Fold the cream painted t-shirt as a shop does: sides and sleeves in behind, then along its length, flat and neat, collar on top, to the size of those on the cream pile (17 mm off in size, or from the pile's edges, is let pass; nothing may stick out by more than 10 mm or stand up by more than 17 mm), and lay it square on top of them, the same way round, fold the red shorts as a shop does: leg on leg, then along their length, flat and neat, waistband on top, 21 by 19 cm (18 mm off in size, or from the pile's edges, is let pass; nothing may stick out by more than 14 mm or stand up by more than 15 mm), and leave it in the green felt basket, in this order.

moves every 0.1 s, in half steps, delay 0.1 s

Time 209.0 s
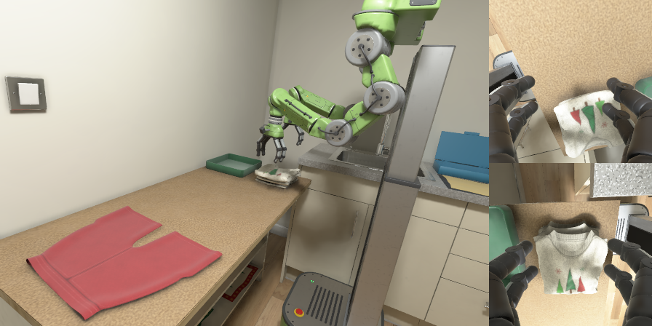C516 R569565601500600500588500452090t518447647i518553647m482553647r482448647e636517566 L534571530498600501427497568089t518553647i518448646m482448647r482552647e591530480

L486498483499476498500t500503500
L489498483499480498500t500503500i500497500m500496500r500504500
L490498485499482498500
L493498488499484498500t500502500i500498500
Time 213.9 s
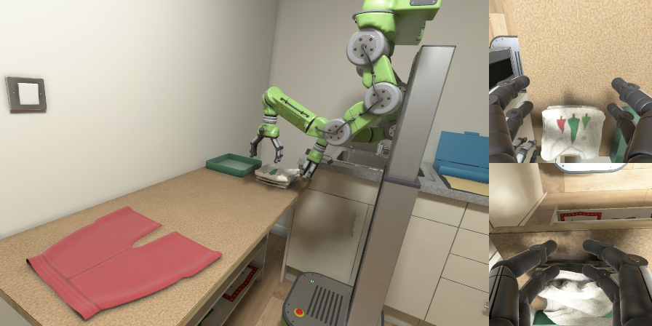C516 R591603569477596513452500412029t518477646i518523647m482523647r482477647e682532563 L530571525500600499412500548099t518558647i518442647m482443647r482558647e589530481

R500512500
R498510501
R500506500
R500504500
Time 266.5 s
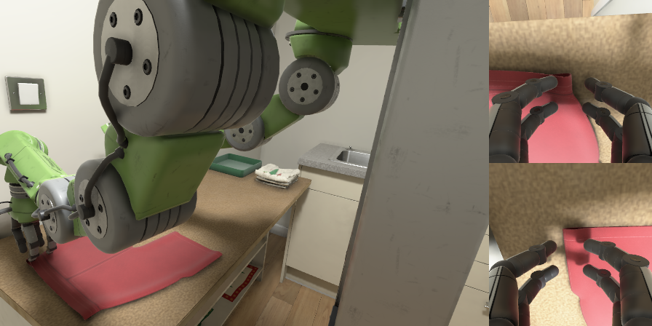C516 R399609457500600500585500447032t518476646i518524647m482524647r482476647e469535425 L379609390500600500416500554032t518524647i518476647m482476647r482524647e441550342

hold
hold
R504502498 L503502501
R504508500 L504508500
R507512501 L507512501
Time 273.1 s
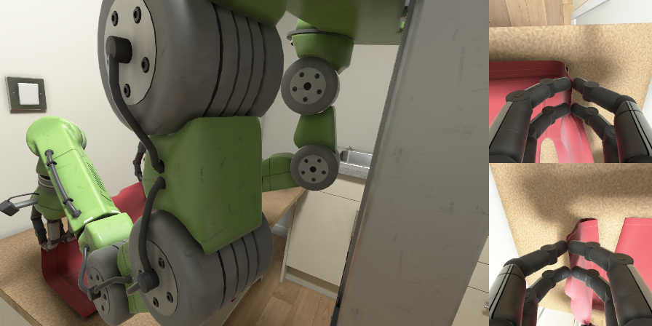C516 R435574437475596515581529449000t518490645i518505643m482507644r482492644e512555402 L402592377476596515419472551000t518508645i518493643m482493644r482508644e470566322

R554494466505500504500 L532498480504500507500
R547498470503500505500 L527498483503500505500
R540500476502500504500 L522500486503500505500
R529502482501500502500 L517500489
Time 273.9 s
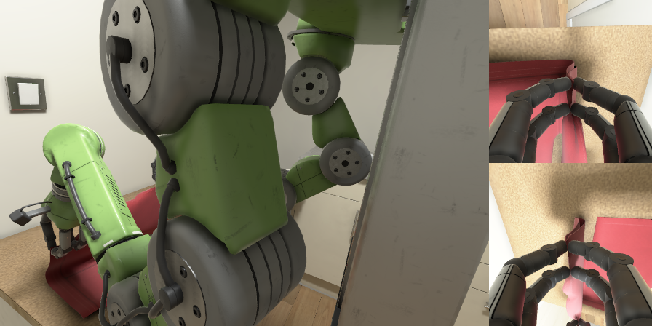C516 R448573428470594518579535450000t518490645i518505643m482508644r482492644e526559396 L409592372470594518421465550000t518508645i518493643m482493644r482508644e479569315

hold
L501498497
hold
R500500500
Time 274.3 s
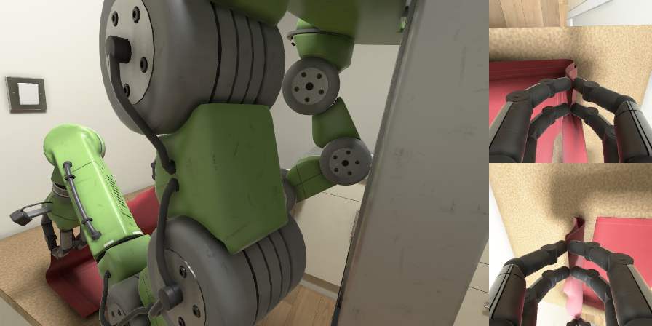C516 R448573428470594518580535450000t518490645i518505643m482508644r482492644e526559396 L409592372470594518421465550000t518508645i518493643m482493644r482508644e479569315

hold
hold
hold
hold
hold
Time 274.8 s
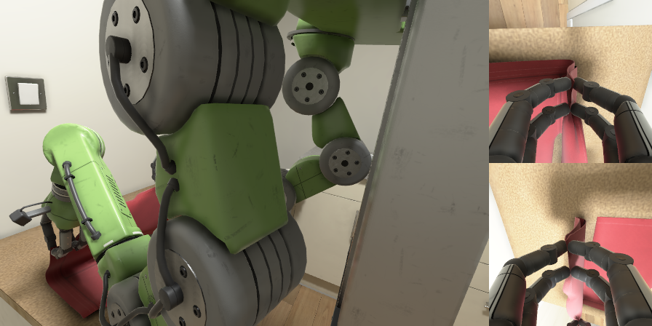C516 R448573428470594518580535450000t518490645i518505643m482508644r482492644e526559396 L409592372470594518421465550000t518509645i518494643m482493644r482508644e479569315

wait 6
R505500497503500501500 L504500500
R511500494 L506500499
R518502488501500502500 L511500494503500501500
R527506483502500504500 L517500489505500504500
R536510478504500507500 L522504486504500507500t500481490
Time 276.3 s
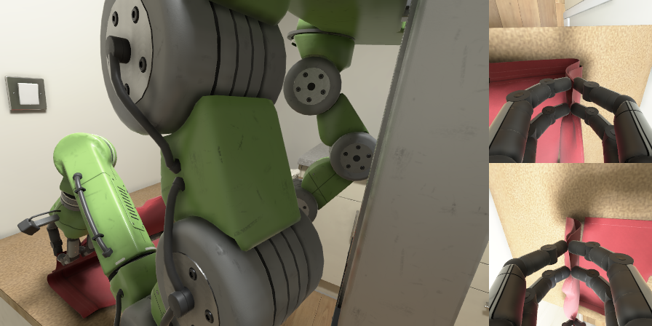C516 R457576422465591522577541452000t518490645i518505643m482507644r482492644e539564392 L415593369466591522423459549000t518509645i518494643m482493644r482508644e486571308

R542524473504500507500 L525510484506500506500r500472484
R541524475504500507500 L525512484506500506500m500526485
R541528475504500507500 L524514485504500507500
R540530476504500507500 L524516485504500507500
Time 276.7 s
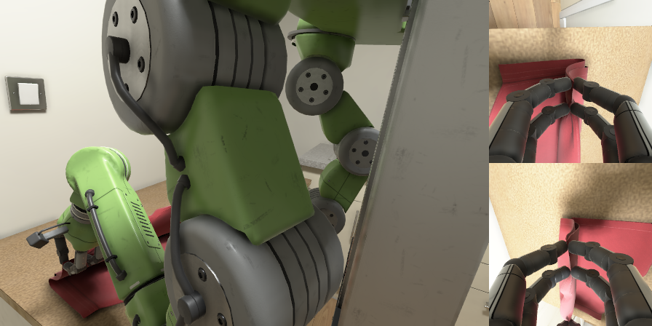C516 R467582416460588525575547453000t518490645i518505643m482507644r482492644e558567389 L421596365460588525425453547000t518509645i518494643m482492644r482507645e495573299

R537534476504500507500 L522518486504500507500
R535534477505500504500 L522520486504500507500
R534536479505500504500 L520520487504500507500
R531536481502500504500 L518518488
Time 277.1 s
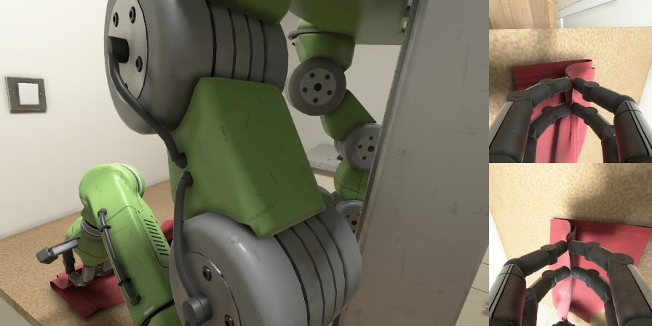C516 R474588412457586528573551455000t518490645i518505643m482507644r482492644e570567391 L424599363457586527428449546000t518509645i518494643m482492644r482507645e500573293

R529536482 L517516489503500501500
R527536483 L515516490
R525536484 L513514491
R522534486 L511514492
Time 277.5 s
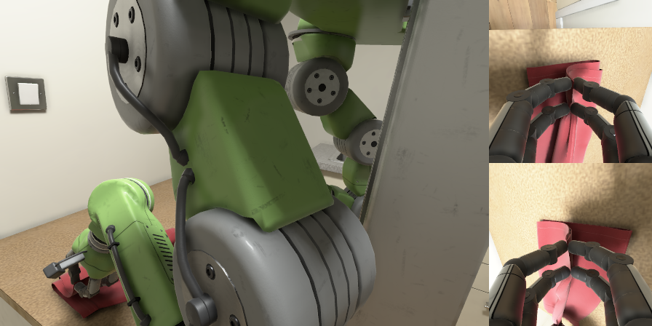C516 R480596408455585528572553455000t518490645i518505643m482507644r482492644e583562398 L428603360455585529428447545000t518509645i518494643m482492644r482507645e505572287

R518532488 L510512493
R515528490 L508510493
R510522493 L506508494
R506514494 L504506498
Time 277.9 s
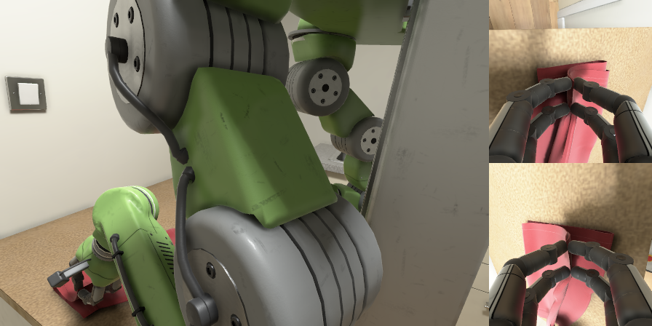C516 R484602406455585528572553455000t518490645i518505643m482507644r482492644e586560404 L430605359455585529428447545000t518509645i518494643m482492644r482507645e507571285

R504508495 L502502499
hold
hold
R500500500
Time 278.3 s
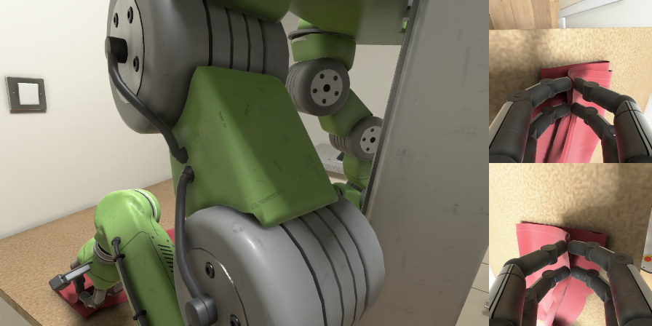C516 R484604405455585528572553455000t518490645i518505643m482507644r482492644e587560405 L431606359455585529428447545000t518509645i518494643m482492644r482507645e507571284

hold
hold
R500500500501500502500
L497502499
L496502500
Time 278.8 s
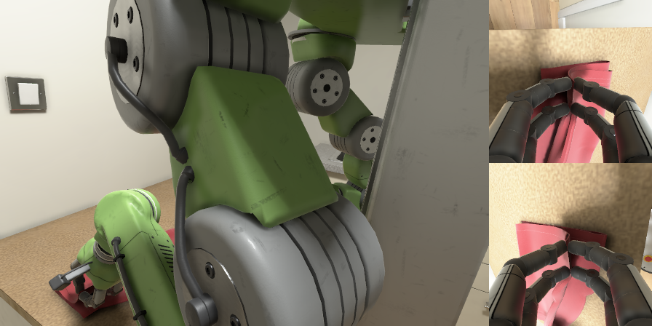C516 R485604405455584529572554455000t518490645i518505643m482507644r482492644e587559406 L431606359455585529428447545000t518509645i518494643m482492644r482507645e507571284

hold
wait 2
R501502497499500498500 L502502499
R503504496 L504504498
R504510495498500496500 L504508495
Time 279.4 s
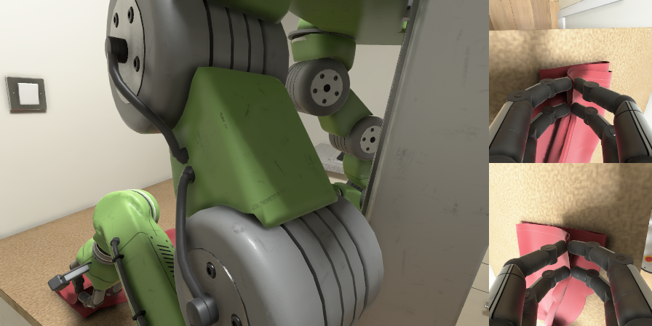C516 R485604405455585528572553455000t518490645i518505643m482507644r482492644e587560406 L431606359455585529428447545000t518509645i518494643m482492644r482507645e507571284

R509514495496500493500 L504510495499500498500
R509514495496500493500 L505512497
R508514493496500493500 L505510497498500496500
R506514494496500493500 L505508497495500496500
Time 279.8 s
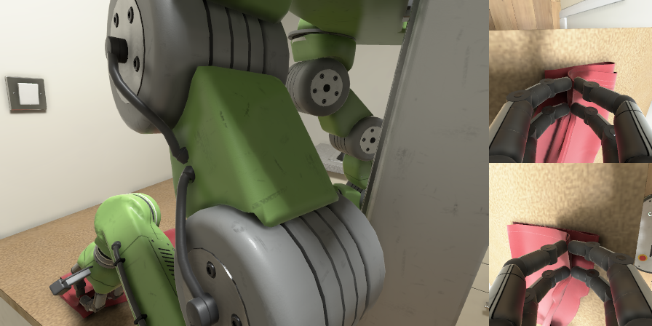C516 R486607404458587527574550454000t518490645i518505643m482507644r482492644e587560405 L431608358456585528428448545000t518509645i518494643m482492644r482507645e508571284

R504512495496500493500 L502506499
R504508498497500495500 L502506499498500496500
R502504499498500496500i500478488r500526486 Lr500473484
Rt500508495i500490494m500487493r500514492 Lt500492495i500511494m500514493r500485491
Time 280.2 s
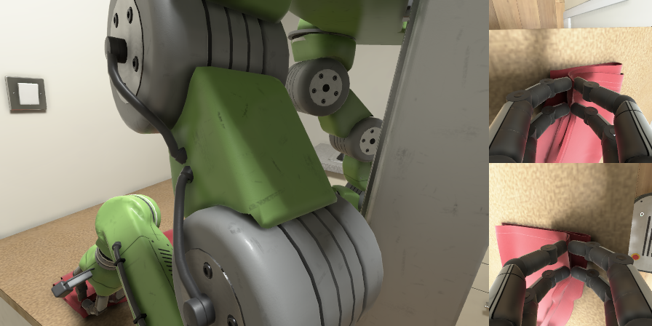C516 R487609403462589524576545453000t518490645i518505643m482507644r482492644e586561403 L432610358458587526426451547000t518509645i518494643m482492644r482507645e507571284

Rt500488501i500514503m500511502r500490501 L500500500t500513501i500487502m500490501r500510500
Rt500473502i500531504m500528503r500472503 Lt500527501i500470503m500472502r500528501
Rt500471502i500535504m500533503r500468503 Lt500530502i500466504m500468503r500532502
Rt500481501i500524502m500524502r500476502 Lt500519501i500476502r500525502
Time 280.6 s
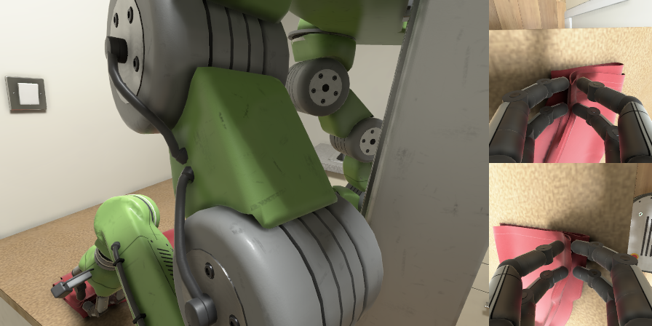C516 R487609403462590524576545453019t518480646i518515645m482515645r482484645e586561403 L432610358458587526426451547019t518520646i518485645m482485645r482515645e507571284

Rt500494500m500510500r500490500 Lt500507500i500490500m500489500r500511500
Lm500493500
Li500497500m500493500
Li500497500m500493500
R502498499 L504500498i500496500m500492500
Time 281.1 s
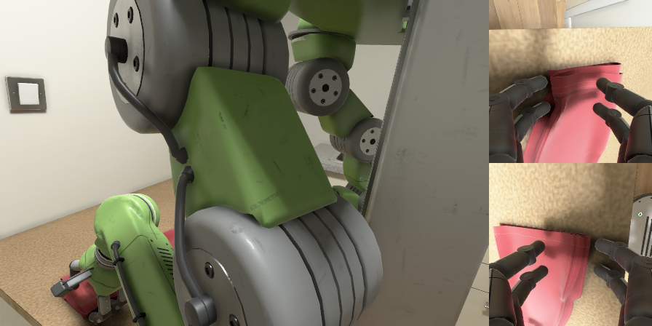C516 R487609403462590524576545453060t518462647i518538647m482538647r482462647e586561403 L432609358458587526426451546059t518539647i518464646m482466646r482538646e507572284

R504496498 L504500495m500492501
R505494497 L504498495i500497501m500492501
R504494495 L504496495
R503492496 L505494497i500500501
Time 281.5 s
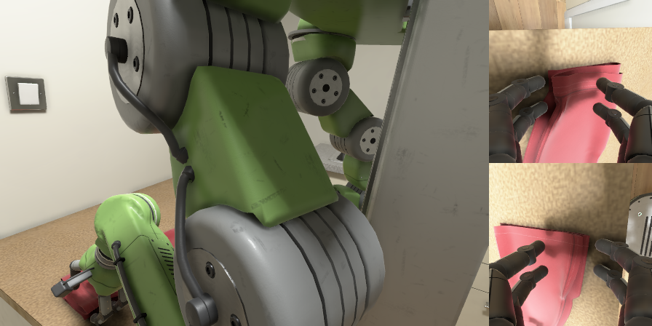C516 R488608403462590524576545453061t518462647i518538647m482538647r482462647e586560404 L433609357459587526426451546062t518539647i518460647m482461647r482538646e507571284

R504490498 L505492497t500499500i500502500
R504488498 L503488496m500502500
R504486500499500498500 L500484496498500496500m500504500
R505480504496500497500 L497480495497500495500
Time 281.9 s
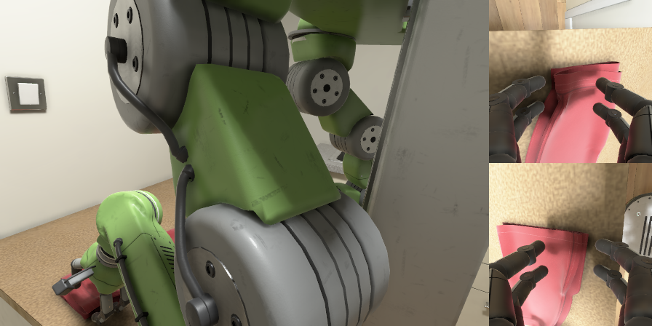C516 R489606402463590524576544453061t518462647i518538647m482538647r482462647e586560405 L434607357459588526426452547060t518538647i518462647m482459647r482538646e508571284

R506474511494500494500 L494474494496500493500m500503500
R504470516495500491500 L489470492493500492500
R501466518495500491500 L483466493493500490500
R494462523495500491500 L479464495492500489500
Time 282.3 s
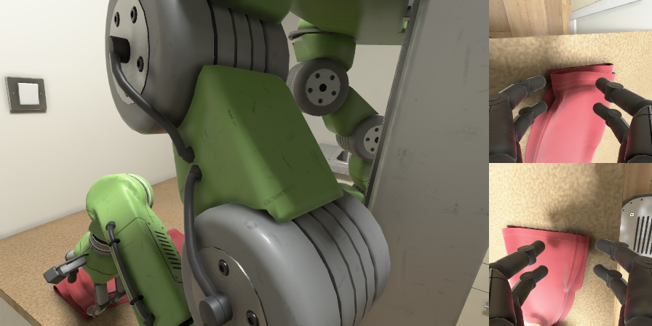C516 R490601405467592521578539451061t518462647i518538647m482538647r482461647e586560397 L433602355463590523424457548060t518538647i518462647m482461647r482539646e506571287

R484462534495500491500 L474462498492500486500
R474462539495500491500r500501500 L470462500492500486500
R468462542495500491500 L470462503492500489500
R467464540495500491500 L472464504493500490500
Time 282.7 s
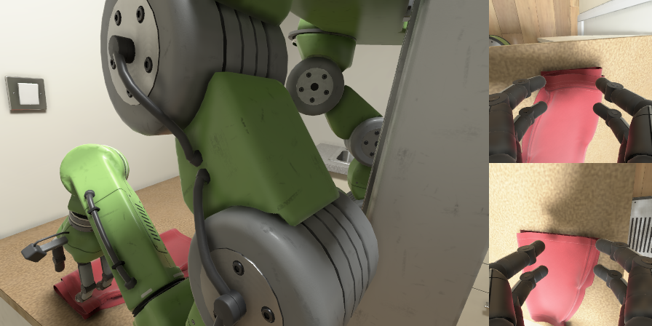C516 R486592412473595517580532450061t518462647i518538647m482538647r482462647e571564383 L427593355472594518420467551060t518538647i518462647m482462647r482539646e496569300

R470470537496500493500 L475470504493500492500
R474474532497500495500 L479476502496498493500
R481482524498500496500 L485482501497500495500
R487490514 L492488502498500496500
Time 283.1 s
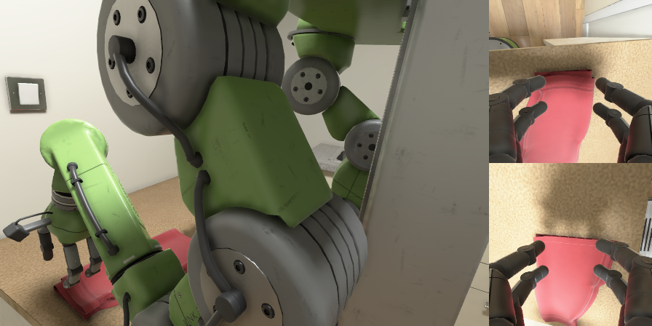C516 R481588419477596514582527449061t518462647i518538647m482538647r482462647e559564383 L423588355477596515418473551060t518538647i518462647m482462647r482539646e490566305

R494496506
L500498500
hold
hold
R498500496499500498500 L504500503
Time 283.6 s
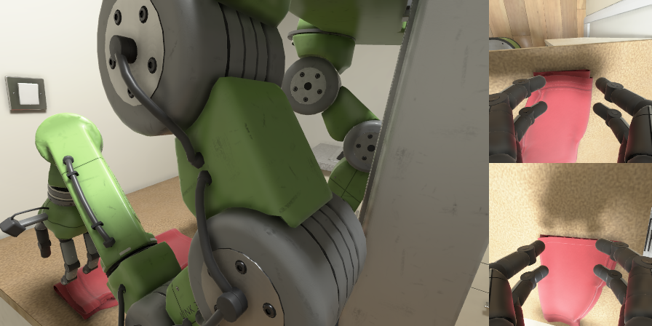C516 R479587420477596514582527449061t518462647i518538647m482538647r482462647e556563384 L422587356478597514418474551060t518538647i518462647m482462647r482539646e488565306

R493502492 L506502506
R488506486 L509506513
R485510481 L512510518
R480514475 L519514526
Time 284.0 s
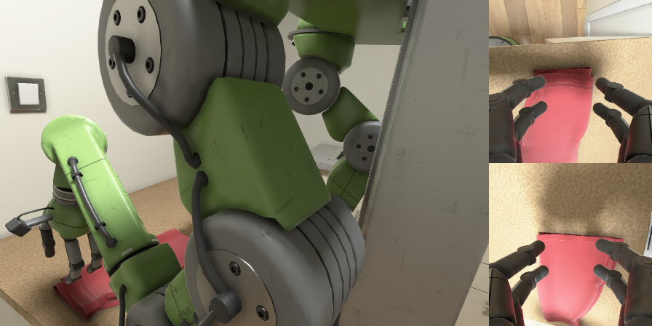C516 R477588418478597514582526449061t518462647i518538647m482538647r482462647e555563385 L423588358478597514418474551060t518538647i518462647m482462647r482539646e488565306

R474518469 L523516531
R469520464500500500500 L525518534
R468522463 L524522537
R469524464 L523524535499500498500
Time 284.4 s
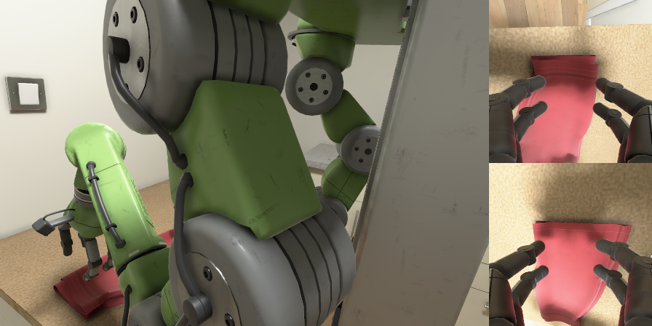C516 R471592410478597514582526449061t518462647i518538647m482538647r482462647e552566390 L428593365478597514418474551060t518538647i518462647m482462647r482539646e488568306

R470524466 L523522533
R475522470497500499500 L520522528
R480522475 L518522524
R484524479 L515524519
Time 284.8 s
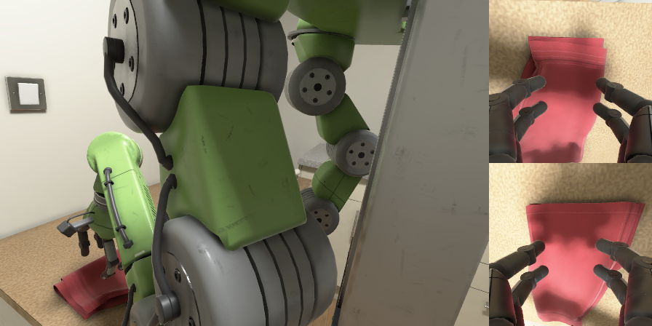C516 R465597404479597514582525448061t518462647i518538647m482538647r482462647e548569392 L432597371478597513418475552060t518538647i518462647m482462647r482539646e487570308

R488524482 L513524516
R491522484 L508524511499500498500
R493524488499500498500 L507524510
R494526489 L507524508501500497500
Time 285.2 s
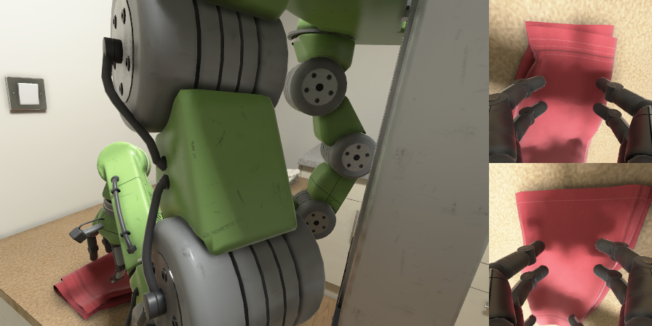C516 R463602401479597513582525448061t518462647i518538647m482538647r482462647e547571393 L434603374479597512418476552060t518538647i518462647m482462647r482539646e487571308

R495526491 L506526506
R496522493 L505524504499500498500
R499520494497500499500 L504522503
R500518496 L503516501
